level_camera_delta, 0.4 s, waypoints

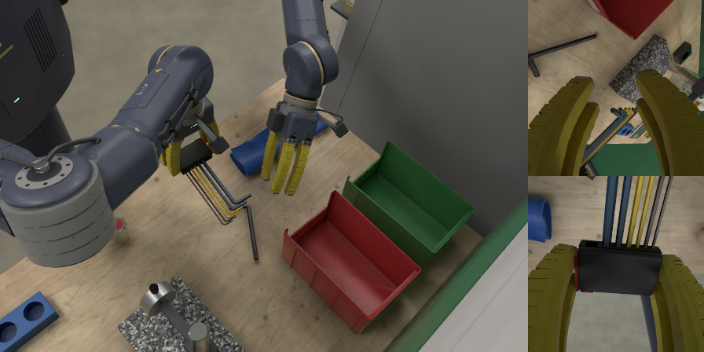R -97 856 574, 0 100 0, -79 0 -61, 72. L 76 845 505, -20 78 -60, 25 -55 -80, 39. Camera 1929, 5 85 53, 100 -6 0

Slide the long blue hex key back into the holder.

R500499500499500500490 L493504516455534506499
